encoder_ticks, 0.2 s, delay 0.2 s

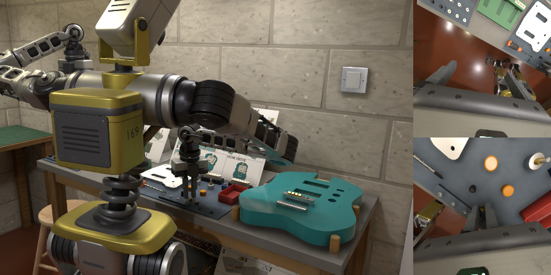R joints 56 29 -85 120 -122 95 46, 296 -60 24, 0 0 -100, 68 -73 0, 15. L joints 128 84 -97 118 -70 115 -141, 305 371 322, 0 0 -100, 0 -100 0, 110. Torso joints 472. Base. Camera -687 -487 503, 90 34 -26, 36 -93 1
2682,2372,1081,3416,663,3126,2573,15,3507,3003,949,3393,1248,3361,438,110,472,0,0,2048

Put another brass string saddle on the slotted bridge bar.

2675,2373,1074,3409,651,3116,2569,15,3507,3003,949,3393,1248,3361,438,110,472,0,0,2048
